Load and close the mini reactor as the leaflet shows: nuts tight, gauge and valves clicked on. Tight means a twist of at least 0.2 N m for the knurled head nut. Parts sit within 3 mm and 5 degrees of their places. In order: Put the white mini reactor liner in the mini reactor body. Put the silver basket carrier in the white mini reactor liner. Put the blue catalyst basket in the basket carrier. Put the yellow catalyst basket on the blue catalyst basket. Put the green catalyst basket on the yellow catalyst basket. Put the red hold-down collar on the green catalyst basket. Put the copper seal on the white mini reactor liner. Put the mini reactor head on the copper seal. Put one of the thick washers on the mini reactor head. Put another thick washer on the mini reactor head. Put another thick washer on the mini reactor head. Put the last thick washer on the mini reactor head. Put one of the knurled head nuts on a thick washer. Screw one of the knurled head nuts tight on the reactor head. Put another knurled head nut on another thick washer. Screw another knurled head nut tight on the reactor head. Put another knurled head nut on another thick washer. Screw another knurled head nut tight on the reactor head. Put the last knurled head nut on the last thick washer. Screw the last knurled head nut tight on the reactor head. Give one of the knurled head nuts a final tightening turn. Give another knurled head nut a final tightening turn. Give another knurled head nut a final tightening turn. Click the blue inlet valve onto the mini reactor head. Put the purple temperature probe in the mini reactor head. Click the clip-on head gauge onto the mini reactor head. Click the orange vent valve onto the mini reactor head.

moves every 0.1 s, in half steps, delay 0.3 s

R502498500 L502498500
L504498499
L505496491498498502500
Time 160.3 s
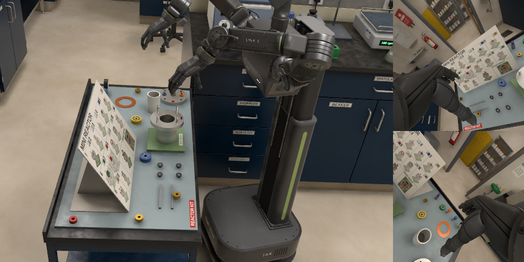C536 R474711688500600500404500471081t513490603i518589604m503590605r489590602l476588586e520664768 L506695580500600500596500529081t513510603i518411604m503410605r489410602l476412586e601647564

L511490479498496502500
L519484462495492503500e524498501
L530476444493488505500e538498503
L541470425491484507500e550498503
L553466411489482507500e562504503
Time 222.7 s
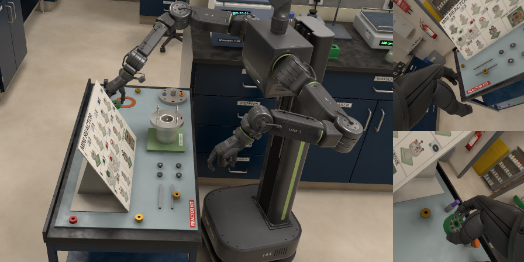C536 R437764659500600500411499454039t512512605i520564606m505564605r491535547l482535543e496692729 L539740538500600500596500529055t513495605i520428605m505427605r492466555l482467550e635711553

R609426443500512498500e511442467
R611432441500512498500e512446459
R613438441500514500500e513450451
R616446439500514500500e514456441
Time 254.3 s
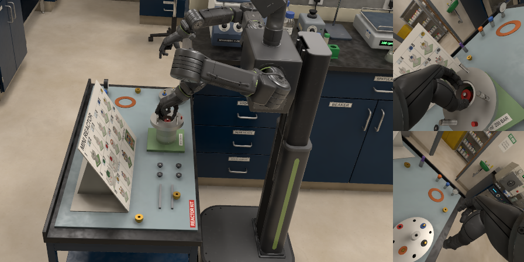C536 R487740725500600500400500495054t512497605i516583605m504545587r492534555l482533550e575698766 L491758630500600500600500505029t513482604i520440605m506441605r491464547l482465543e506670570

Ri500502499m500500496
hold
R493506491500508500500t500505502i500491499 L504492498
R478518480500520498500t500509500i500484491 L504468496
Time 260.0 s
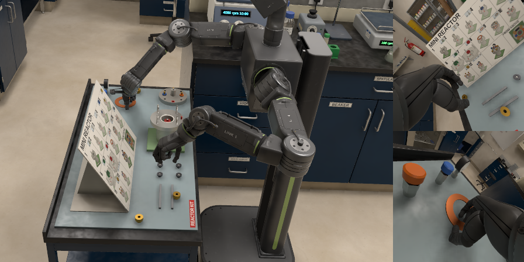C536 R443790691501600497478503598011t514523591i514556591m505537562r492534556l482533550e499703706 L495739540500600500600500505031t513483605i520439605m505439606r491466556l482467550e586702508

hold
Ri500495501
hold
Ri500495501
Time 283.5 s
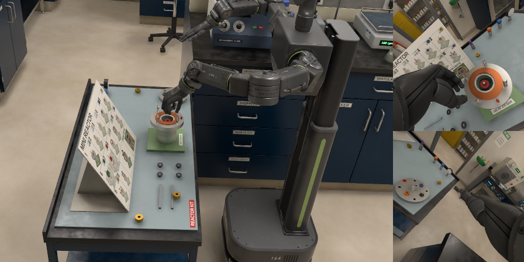C536 R520740762500600500400500495025t548587563i523620581m504629586r485622582l467603572e608700803 L496742618508599508599491509015t513474605i520447605m505447606r492466556l483467550e567680562

hold
hold
L502500498
hold
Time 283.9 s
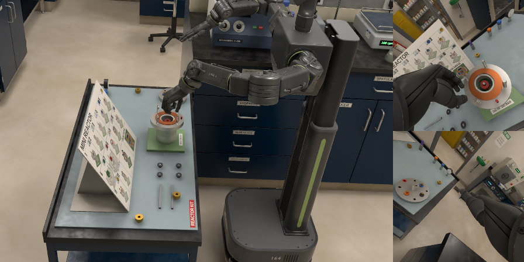C536 R520740762500600500400500495024t546587562i523620581m504629586r485622582l467603572e608700803 L496742618508599509599491509015t513474605i520447605m505447606r492466556l483467550e567680562

hold
Lt503498500i501496501
Rt499500500 L502500500t523488497i502478501m500490503r500501503l500500501
Lt538474487i503453493m500464503r498493529l499500512
Lt537460473i502448483m499440491r495458545l493483533
Lt516455465i500461480m498444482r492420526l486447530
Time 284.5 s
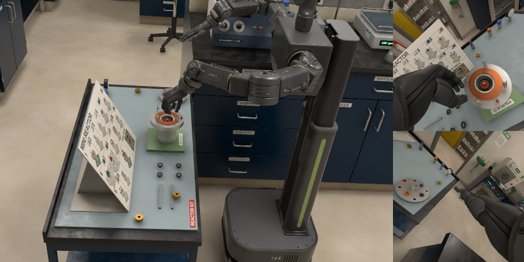C536 R520740762500600500400500495025t547587562i523620581m504629586r485622582l467603572e608700803 L496742618508599509599491509015t515473605i520444606m505447606r492466556l483467550e567680562

Lt496463469i499480485m498466482r496426500l484436510
Lt491479482m499486489l489450488
Lt492491494i500494494m500492492r500487490l497477486
Lt496497498i501496495m500494494r500493493l500492493
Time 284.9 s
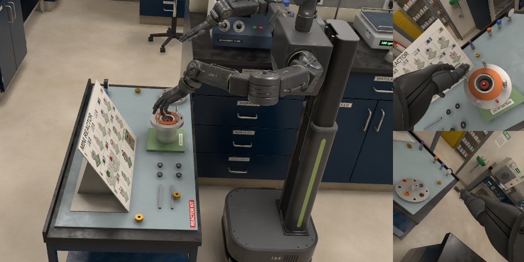C536 R520740762500600500400500495025t546587562i523620581m504629586r485622582l467603572e608700803 L496742618508599509599491509030t558428574i522388590m504383597r486407601l472434588e566680562

R499500494498506496500 L501494510504498498500t497499500r499494494l501497497
R495500487491518491500 L500486532509494491500e480486520
R489502477486530483500 L494480559518490482500t499499500e464482536
R487504473482538482500 L491478585525486475500
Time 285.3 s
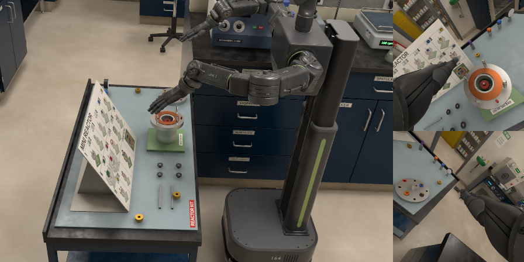C536 R520740762500600500400500495025t546587562i523620581m504629586r485622582l467603572e608700803 L496742618508599509599491509025t548414563i522380582m503372586r485381585l466397572e566680562

R485506471480540480500 L491480606529484471500
R487506471478542480500 L492488615533482470500
R487506469476542483500 L493494617533482468500t501500500
R487508469476542483500 L493502617535480468500t499500500e443518569
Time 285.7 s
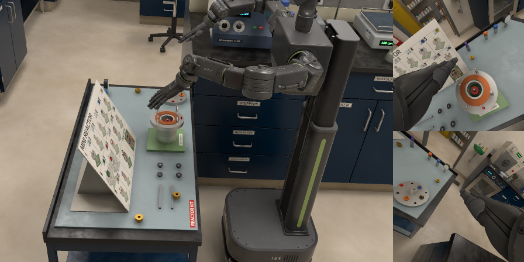C536 R518740758508599492401508510025t546587562i523620581m504629586r485622582l467603572e602697803 L495740628517597519597480513025t547413562i523380581m503371585r485378582l467397571e562678566

R487510469476540484500 L491510618535482468500t501500500e446520572
R487512471476540484500 L491516618535480468500t498499500e448528574
R489512471474540485500 L491522618535480468500t496498500
R489512471474542487500 L493526617533480470500t497499500
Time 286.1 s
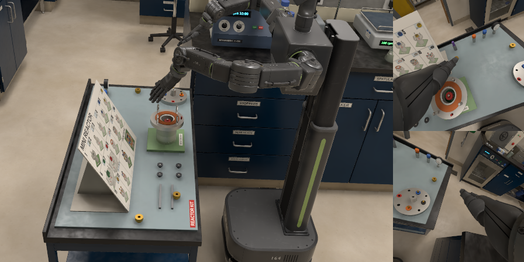C536 R516742753514596477407521531025t546587562i523620581m504629586r485622582l467603572e594693802 L494739648531587538590460518025t548413562i523380581m503371585r485378582l467397571e553679576

R489512471473542489500 L494532615533482470500
R491512471473542489500e475486491 L494538613533482470500t501501500
R491512471473542491500 L494542611535480468500t502501500
R491512471473542491500 L494546611535480468500
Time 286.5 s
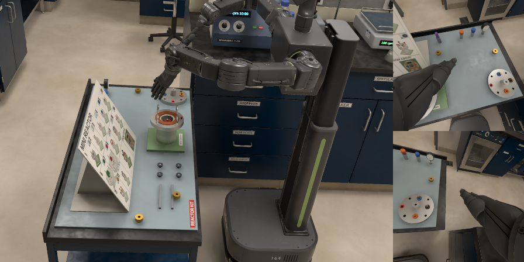C536 R514744748515590460418534547025t546587562i523620581m504629586r485622582l467603572e589691801 L493742667540572556579442518024t545412562i523380581m503371585r485378582l467397571e544684588

R491514473473542493500 L494550609535480468500
R491516473471540493500 L496554609533480468500e487576588
R493516473471540495500 L497552599531482470500e493572587
R493516471469540495500 L499546583525484475500
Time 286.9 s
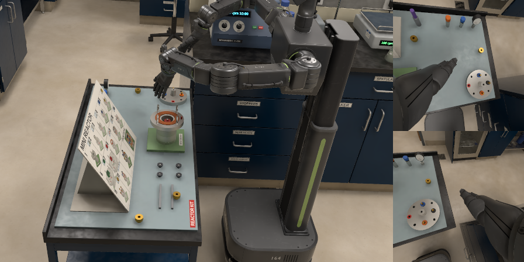C536 R512746743508582444433546558025t546587562i523620581m504629586r485622582l467603572e585689800 L491748686545552572566426513025t546413562i523380581m503371585r485378582l467397571e539695600

R493516471470542497500 L498534557518488484500
R493516469470542499500 L501522530
R495516468472542499500
R495516470472542501500 L502502502502498500500
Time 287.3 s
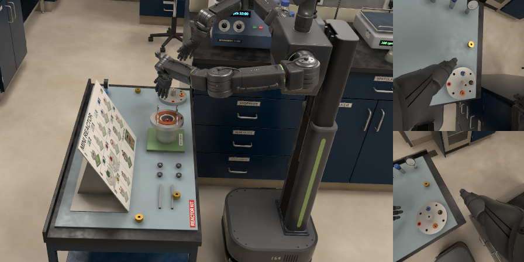C536 R509748739496572431449558563025t546587562i523620581m504629586r485622582l467603572e584690799 L490756703545532583552414505025t546413562i523380581m503371585r485378582l467397571e538706614

R495518470470542501500
R495518470470542503500 L502498498
R495518470470540505500
R495518468471540507500
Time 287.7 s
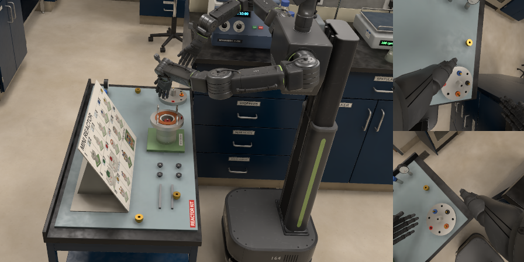C536 R507751734479560423464569563025t546587562i523620581m504629586r485622582l467603572e583691799 L490757705544528585549413504025t546413562i523380581m503371585r485378582l467397571e538710617

R495516470475536507500
R497512476480528504500
R498508480484520504500e494526497 Le500504504
R500506484488516503500e504548500 Le500504504
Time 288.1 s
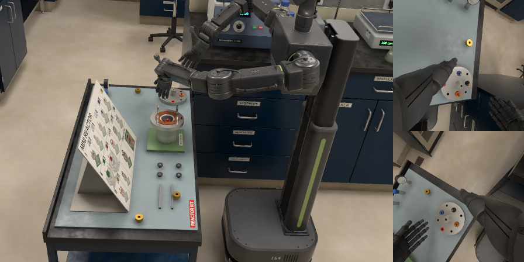C536 R505754729460546421475578558025t546587562i523620581m504629586r485622582l467603572e582693799 L490758705543528586549413504025t546413562i523380581m503371585r485378582l467397571e538710617

R500506486490514503500e512570499
R499504488492514503500e518580500
R499504488492514505500e521594494
R498504484490516505500e527614485
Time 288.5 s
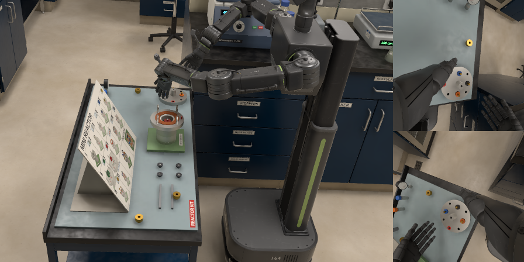C536 R504755726450539422481582554025t546587562i523620581m504629586r485622582l467603572e581696798 L490758705543528585549413504025t546413562i523380581m503371585r485378582l467397571e538710617

R499508490489518505500e538626478
R499510494487522505500e541626469
R500508502489520505500e537598472
R500506502
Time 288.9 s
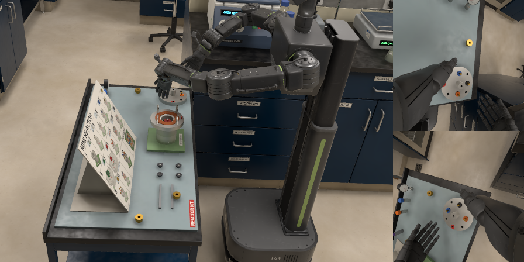C536 R504756723444534424483584551025t546587562i523620581m504629586r485622582l467603572e583710797 L490758705543528585549413504025t546413562i523380581m503371585r485378582l467397571e538710617

R500502502496508502500
hold
hold
hold
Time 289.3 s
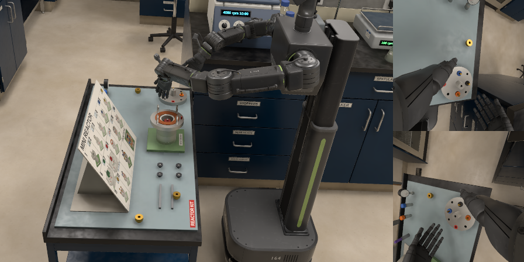C536 R503757723437529428485587548025t546587562i523620582m504629586r485622582l467603572e589726794 L490757705543528585549413504025t546413562i523380581m503371585r485378582l467397571e538710617

hold
hold
hold
L504496498
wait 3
R501514494e503524488 L504514500
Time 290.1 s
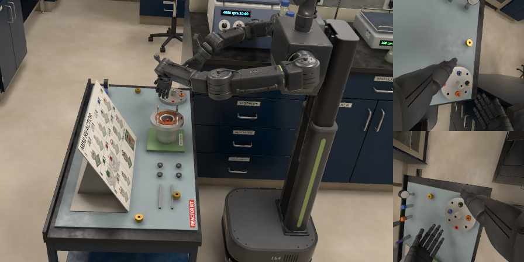C536 R503757724436528429486587547025t546587562i523620582m504629586r485622582l467603572e590728793 L490757705543528585549413504025t546413562i523380581m503371585r485378582l467397571e538710617

R499532490e508544479 L506532503
R499542488e513558470 L509544505
R497542490e514560466 L511544505
R497538490500502500500e513554468 L509538505
R497532490e509546469 L511532507
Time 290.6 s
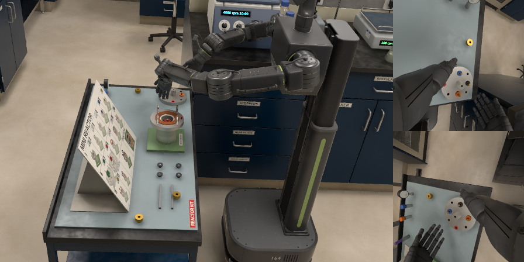C536 R503759723436528429486587547025t546587562i523620582m504629586r485622582l467603572e590730792 L490759705543528585549413504025t546413562i523380581m503371585r485378582l467397571e538711618

R494522485e501542470 L513520511
R490510481e495538468 L514510517
R487502477e488536467 L516504518
R487498477e488534465 L518500520
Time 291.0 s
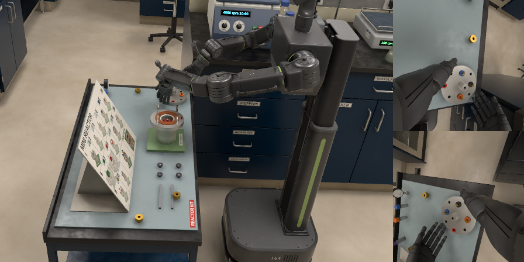C536 R502766722436528429486587547025t546587562i523620582m504629586r485622582l467603572e592739787 L492766707544528585549413504025t546413562i523380581m503371585r485378582l467397571e539715620

R487498475e486534465 L518498520
R485498473e486534463 L521498524m500502502
R483498472 L521500526
R500500500500500500500r501497504 L500500496500500500500m500504505r501505506
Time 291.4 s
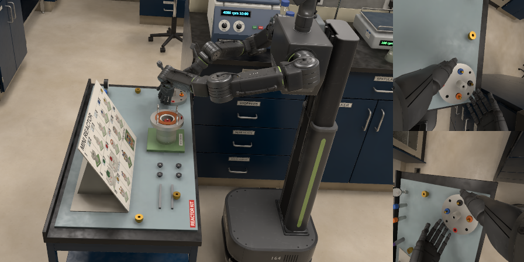C536 R500767719436529429486587548026t546587562i523620582m503631583r485623580l467603572e591744782 L493767709543529585550413504026t546413562i523380581m504369583r485377580l467397571e539715621

Rm500495506r501496505 Lm499506508
Rr501496505 Lm499507510
Rm500494506r501496504 L500498496m499506508r500505506
Rm500494506r501496504 Lm499507508r500505506
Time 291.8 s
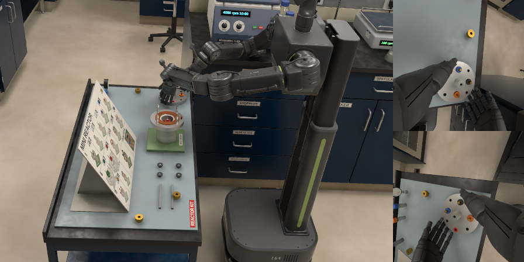C536 R500767718435530430487586549026t546587562i523620582m504632582r485624579l467603572e591745781 L495767711542531585551414506028t546413562i523380581m504365577r485373575l467397571e539714622

R502494500r501496504 L502494498504502498500m499507508r500505506
R507488505494498505500m501495506r501496504e513498505 L499490492506502495500m499507508r501505506
R511480511494496505500r501496505e523498508 L495482487508500495500m499508508
R514470517494492505500m501495506r502496505e523494512 L496470480508496495500
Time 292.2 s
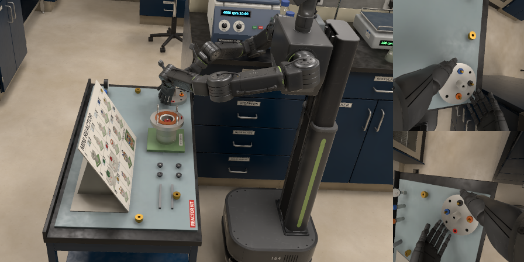C536 R500768719435531430488586550025t546587562i523620582m503630584r485622581l467603572e591745781 L494768710542531585551414506026t546413562i523380581m504369583r485377581l467397571e539715621

R512464519496486504500 L498462478506490497500r501504503
R508458521496476502500m500499502r500501500 L504454479504480498500r500502501
R500458522498468502500m500503497r499503496 L508456481502470498500m500498499r500497497
R494462521500462502500m500503496r499503496 L514462484500464498500m501495495r499496496
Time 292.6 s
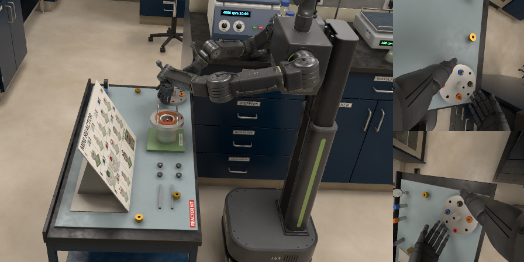C536 R501765721436529429486587548024t546587562i523620582m504627588r486619585l467603572e593745782 L492766708542528586549413504024t546413562i523380581m503374588r485381585l467397571e539715619

R492470517500464502500m500502497 L517472488500466498500m501495495r499496496
R495482511 L513482493502476500500r500498498
Lr500499499
hold
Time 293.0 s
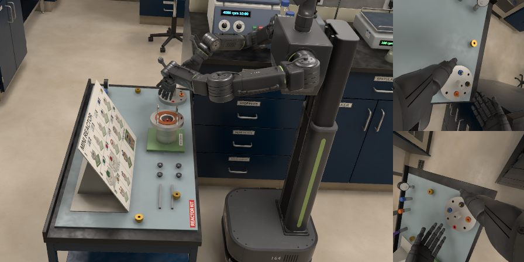C536 R501759724447527420478587544023t546587562i523620582m504626589r486620583l467603572e593738788 L492759705530527591548413510023t546413562i523380581m503374589r485380584l467397571e538709611

R502498500500498500500
hold
hold
hold
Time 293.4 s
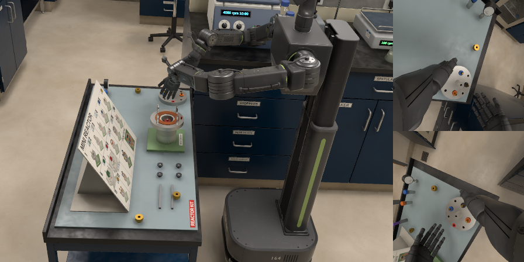C536 R501757725456527414473587541023t546587562i523620582m504626589r485621582l467603572e592735790 L493757705521527594546413515025t546413562i523380581m504371586r485378582l467397571e538705608

hold
Re490470515
R502498496e481436530
Re474412539
Rm500499500e474408535
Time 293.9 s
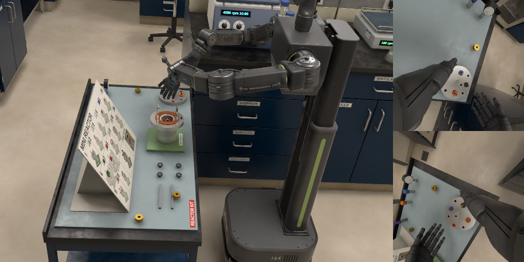C536 R501757726456527414473587541024t546587562i523620582m504626589r485621582l467603572e592735790 L493757705521527594546412515025t546413562i523380581m504371586r485378582l467397571e538705607

Rm500503496e475414527
Re478424520
R504500502e479434514
R504500502e481444510
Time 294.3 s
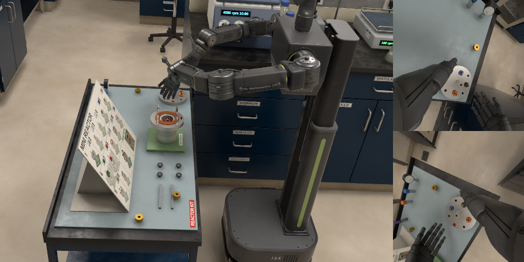C536 R501757725456527414473587541023t546587562i523620582m504625590r485621582l467603572e589723795 L493757705521527594546412515025t546413562i523380581m504371586r485378582l467397571e538705608

Re483452506
Rm500499500e482460502
Re482458502
Rm500503496e482462500
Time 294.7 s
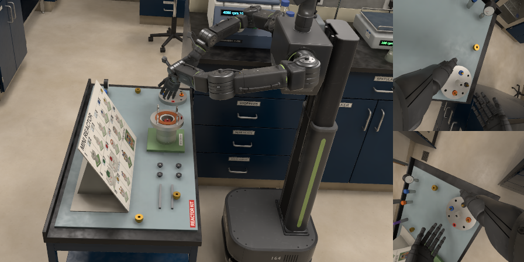C536 R501757725456527414473587541024t546587562i523620582m504626589r485621582l467603572e585712798 L493757705521527594546412515025t546413562i523380581m504371586r485378582l467397571e538705607

Re484464500
Re482464498
Re482462498
Re479462496
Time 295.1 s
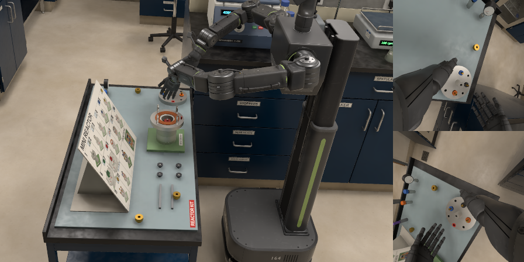C536 R501757725456527414473587541022t546587562i523620582m504624591r485621582l467603572e583705798 L493757705521527594546412515025t546413562i523380581m504371586r485378582l467397571e538705607

Re479460496
Re477456492 Le500504502
Rm500499500e479460492 Le498494504
Rm500503496
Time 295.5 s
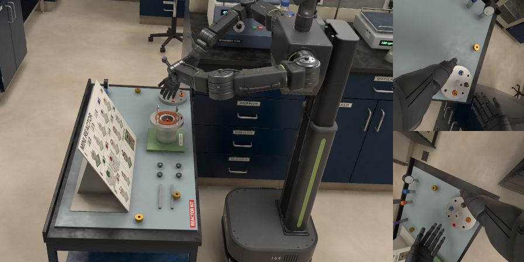C536 R501757725456527414473587541024t546587562i523620582m504626589r485621582l467603572e581699798 L493757705521527594546412515025t546413562i523380581m504371586r485378582l467397571e538705607

hold
hold
hold
hold
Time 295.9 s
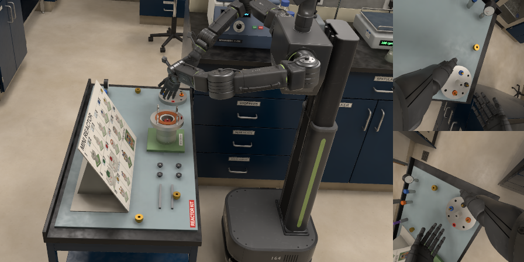C536 R501757725456527414473587541023t546587562i523620582m504625591r485621582l467603572e578693797 L493757705521527594546412515025t546413562i523380581m504371586r485378582l467397571e538704608

R501518494m500499500 L504518502498500500500
R501538490 L505536506
R499548488m500503496e479530490 L507548507e502522518
R499548488e481534490 L505548508e502530520
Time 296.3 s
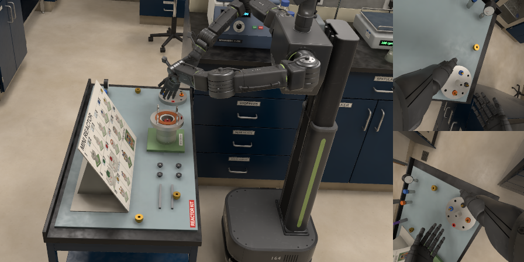C536 R501757726456527414473587541024t546587562i523620582m504626589r485621582l467603572e578693797 L493757705521527594546412515025t546413562i523380581m504371586r485378582l467397571e538704608

R497538488e485534492 L507538509e502526518
R498528484e483526490 L509528513e502524518
R496516480e483522490 L510516515
R496506478e483516490 L510508519
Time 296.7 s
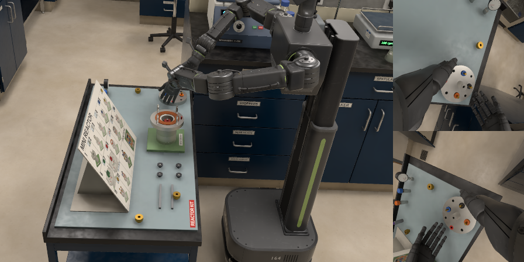C536 R500764724456527414473587541023t546587562i523620582m504626590r485621582l467603572e575696796 L494764706521527594546413515025t546413562i523380581m504371586r485378582l467397571e538707610

R493502475m499502497e483514490 L510502521
R493500473e483514490 L511500523m499500500
R493498471m499497503r500499501e483518488 L513498525
R493498469498500500500m498497503r500499502e485520490 L513498527502500500500r500503504
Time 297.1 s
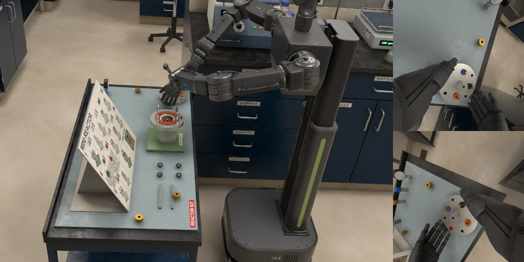C536 R499767722456528415473587542025t546587562i523620582m505629586r485622582l467603572e573700795 L495767709521528594546413516026t546413562i523380581m504369584r485378581l467397571e538710613

R490498465m498496504r500497504e485526488 L513498531r500503504
R490498465m498496504r500495506e485524488 L513500531r501506507
R491498469m498494506r500496505e487520489 L513500527m499508510
Rm498492509r500494508 Lm499509513r501509512
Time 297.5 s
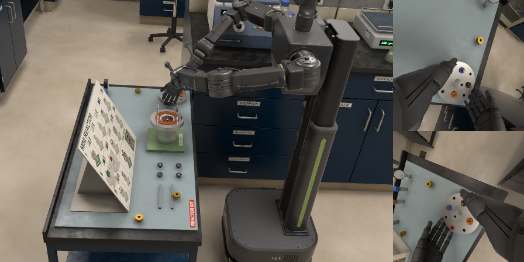C536 R498767719455531416475586545027t546587562i523620582m505633580r485626576l467603572e571702793 L496767711520530593547414518028t546413562i523380581m504365577r484373574l467397571e538708615

Rm498490511r500493510 Lm499511515r502512516
Rr500491512 Lm499513517r502513518
Rm498490511r501490514 Lr502514518
R498498482r501488516 Lm500515518
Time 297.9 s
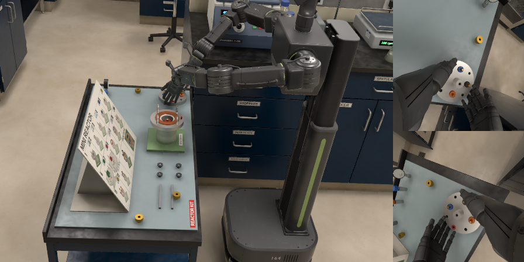C536 R498768717455533417476585547029t546587562i523620582m504636575r484629572l467603572e570704792 L496767713519532593547414521029t546413562i523380581m503362573r484370570l467396571e537706618

Rm498488515r501487517 Lm500516519r503514517
R498494482m498487516r501486518 L514494519m500517519r503515518
R498490482m497485518r502485519e502510500 L514490519m500518520r504516519
R498486484m497485518r502483520e504512500 L514486519m500520521r504517519
R498484484489494505500m498484519r502482521e504508502 L514484517514502496500m500521521
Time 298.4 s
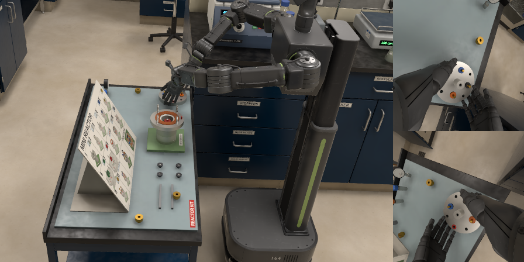C536 R497768717455533417476585547029t546587562i523620582m504637573r484630570l467603572e570704792 L496768713518533592547415522028t546413562i523380581m503364576r483372573l467396571e537706618

R500482486489488505500m498482521r503481522 L516482516514498496500m501522522r505519520
R501482488489482505500r504480522 L518482516514490498500m501522522
R501484488489474505500m500481521r505479523 L520482516514482498500m501523522r506520520
R499484488489470505500m501481521r506478523 L520486516512476499500m501523522r506521520
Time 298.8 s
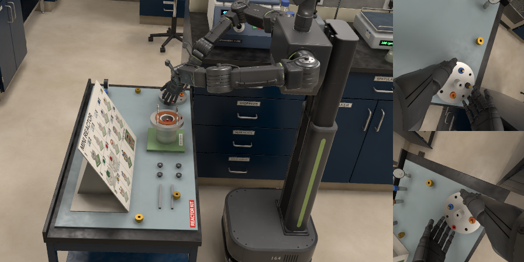C536 R497767718456533417476585547028t546587562i523620582m503636574r483629572l467603572e571705793 L495767712518534592547414522028t546413562i523380581m503365577r483373575l467396571e537705617

R497486488489466505500m502481521r507476523 L520488516512474499500m501523522r506521520e497478512
R495488489490466505500m502480521r507474523 L520488516512472499500m501524521r506522520e499492508
R495488489490466505500m503480521r508474523 L522490518512472499500m500525521r505523520e502524496
R496488486490464505500m503480520 L524490521512472499500m499526522r505523520e510574479
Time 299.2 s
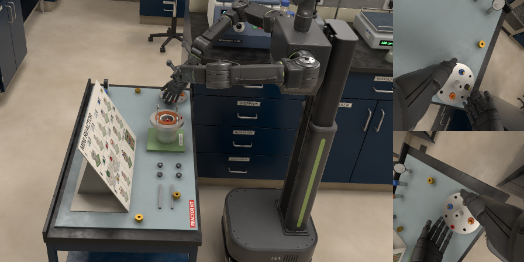C536 R498767719465533412472586543028t546587562i523620582m501635577r481627575l467603572e572703794 L495766712509533594545414525027t546413562i523380581m504367580r484374577l467396571e537700617

R496486484489464505500m504479520r508474521 L522490522514472498500r505524519e521626472
R496486482489464505500m503478521r509473521 L519488522514472500500m499526521e536658476
R498488478488464503500m503477521 L512488519514470502500m499527521r505523518e547666493
R499488476488464503500m502476521r508472521 L508488519514470502500m499527521e558660512
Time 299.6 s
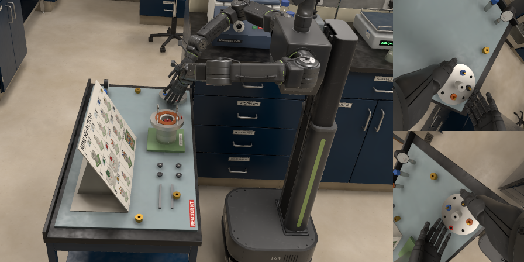C536 R497767721480533408466586538026t546587562i523620582m502632581r482624579l467603572e571702793 L496767712493533594540415533025t546413562i523380581m505370584r485377580l467396571e537700616

R501488476488464503500m501478520 L506488519514470502500e564646529
R501488476486464502500m500478519 L506488521514470502500r506522517e567630545
R501488474488464501500m500478519 L506488521515470504500m500527521e570614555
R503490474488466499500m500477519 L506488521515472504500e565592557
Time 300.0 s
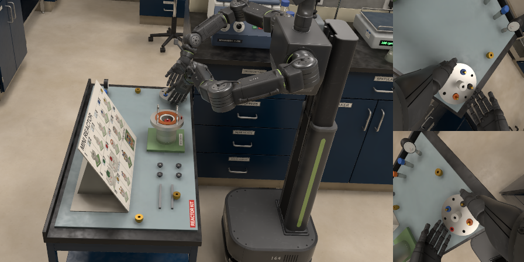C536 R496766722496533406459586532026t546587562i523620582m505631584r485623580l467603572e569703792 L498766712478534591534415540025t546413562i523380581m503370585r484379582l467396571e542723613

R503488474488470499500 L504488522515476504500r507522517e556570554
R507492473488478499500m499477519r506474519 L504490520515484504500m500527520e543552546
R509498473m499478518 L502496520e534538535
R511504475 L502500518r507521516e524526521
